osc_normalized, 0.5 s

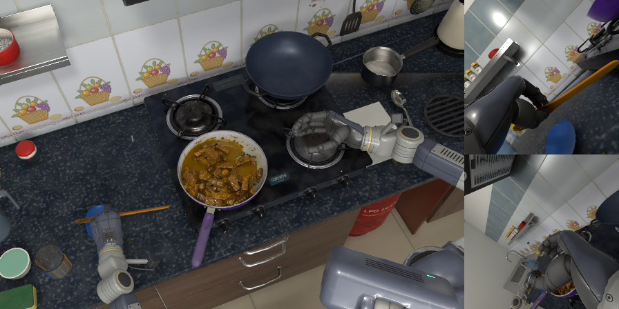R 484 -134 413, -7 100 -3, 100 7 5, 52, tips 15 13 124, 21 80 126, 4 80 125, -12 80 122, -27 83 109. L 617 367 122, 71 2 -70, -70 18 -69, 0, tips 15 -38 123, 23 -52 125, 6 -52 125, -10 -43 56, -22 -42 51. Base. Camera -46 237 1351, 50 -18 -85, -37 -93 -2

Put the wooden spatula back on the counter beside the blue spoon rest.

[0.000, 0.000, 0.000, 0.000, 0.000, 0.000, -0.08, 0.000, 0.000, 0.000, 0.000, 0.000, 0.000, 0.000, 0.000, 0.000, 0.000, 0.000, 0.000, 0.000, 0.000, 0.000, 0.036, -0.074, -0.276, 0.015, -0.006, 0.001, 1.00, 0.000, 0.000, 0.000, 0.000, 0.000, 0.000, 0.000, 0.000, 0.000, 0.000, 0.000, 0.000, 0.000, 0.000, 0.000, 0.000, 0.000, 0.000]
